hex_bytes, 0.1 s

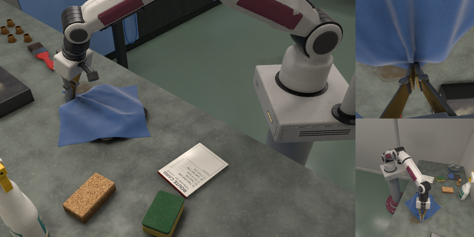R -345 642 839, -31 93 18, -50 0 -86, 2. Camera 1523, -1 67 75, 100 1 0

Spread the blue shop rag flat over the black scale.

800800800800800800FFF
